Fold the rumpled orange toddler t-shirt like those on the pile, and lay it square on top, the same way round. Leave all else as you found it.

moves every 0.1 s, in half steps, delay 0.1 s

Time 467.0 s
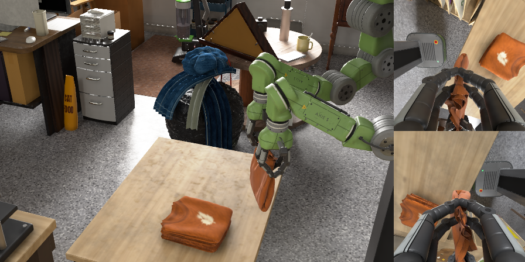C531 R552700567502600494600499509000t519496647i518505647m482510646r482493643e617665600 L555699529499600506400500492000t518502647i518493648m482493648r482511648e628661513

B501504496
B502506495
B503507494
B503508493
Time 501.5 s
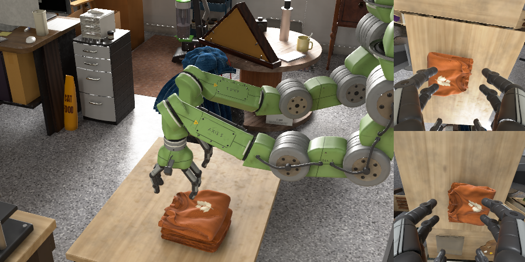C531 R496702547498600494597501477085t519450647i518550647m482550647r482449647e574656558 L487702509499600506403498522084t518550646i518450647m482450646r482550647e560657482

R574496490501502506500t500494500i500507500m500507500r500493500 L573496486501502506500t500506500i500493500m500494500r500507500
R577496488501502506500t500498500i500502500m500502500r500498500 L579494484501500506500t500501500i500498500m500499500r500502500
R584496488503500505500t500494500i500507500m500507500r500493500 L583494487501500506500t500506500i500494500m500494500r500506500e579526475
R588498491503500505500t500498500i500502500m500502500r500498500 L584496488501500506500t500501500i500499500m500498500r500501500e577526476
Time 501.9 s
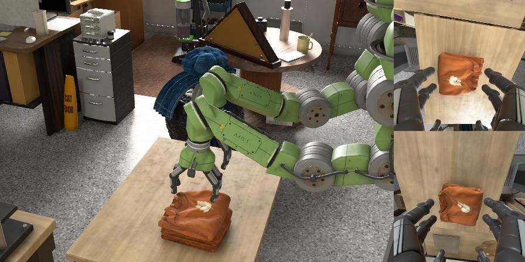C531 R511701545492600495597507476096t519444647i518556647m482556647r482444647e589664557 L501701506494600507403492523094t518555647i518445647m482445647r482555647e575662478

R585498490503502505500t500494499i500507499m500507499r500494499 L583498487501500506500t500506500i500494500m500493500r500506500
R579498487501502506500t500498499i500502499m500502499r500498499 L582500488503500505500t500501500i500499500m500498500r500501500
R573500489500500504500t500493500i500507500m500507500r500493500 L574500487502502503500t500506500i500494500m500494500r500506500
R567500494502500503500t500499500i500501500m500501500r500499500 L567500487500502504500t500501500i500498500m500499500r500502500
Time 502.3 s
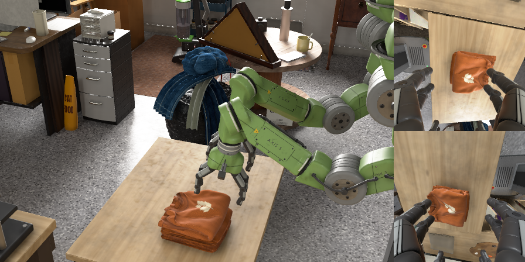C531 R528701543486599497596513475106t519439646i518561646m482561646r482439647e607669558 L518700504488599509404486523103t518560647i518441647m482440647r482559647e593667472

R556502496502502503500t500495500i500505500m500505500r500495500 L555498490t500506500i500493500m500494500r500507500
R545502496t500499500i500501500m500501500r500499500 L542500493501500502500t500501500i500498500m500498500r500502500
R533502496500500500500t500493500i500507500m500507500r500493500 L529500494t500506500i500494500m500493500r500506500
R521500496t500494501i500508500m500508500r500491500 L520500497500500500500t500509500i500491500m500491500r500509500
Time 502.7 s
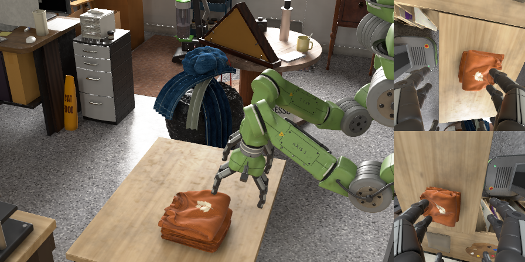C531 R540701542483598498595516475115t519434647i518566647m482566647r482435647e619672560 L530700502485598510404483523113t518565647i518435647m482435647r482565647e605669468

R511500498500500500500t500493500i500507500m500507500r500493500 L511498498500500500500
Lm500496500
Lr500501500
hold
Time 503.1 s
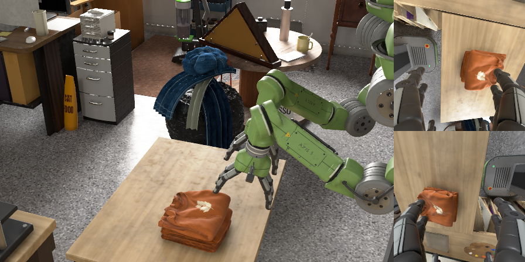C531 R542701541483598498595516475126t519426647i518574646m482574646r482426647e621672560 L532700501484598510404482523126t518574647i518426647m482426647r482574647e607669467

L503500501
hold
L503500501
hold
L500500500
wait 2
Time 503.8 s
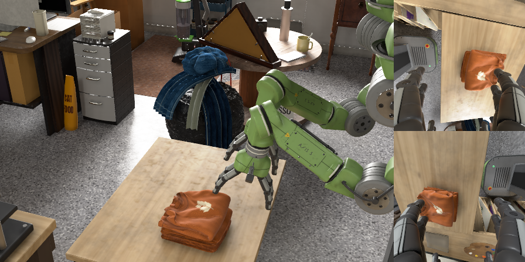C531 R542701541483598498595516475126t519426647i518574646m482574647r482426647e621672560 L532700501485598510404483523126t518574647i518426647m482426647r482574647e607669467

L503500501
hold
hold
hold
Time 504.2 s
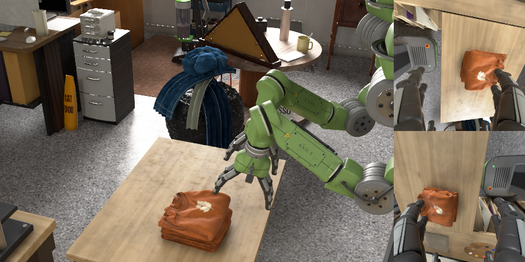C531 R542701541483598498595516475126t519426647i518574646m482574647r482426647e621672560 L532700502485598510404483523126t518574647i518426647m482426647r482574647e607669467

hold
hold
hold
hold
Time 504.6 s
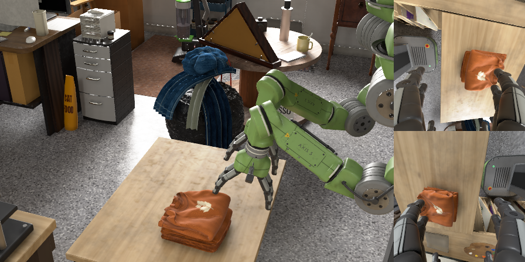C531 R542701541483598498595516475126t519426647i518574646m482574647r482426647e621672560 L532700502485598510404483523126t518574647i518426647m482426647r482574647e607669467

done
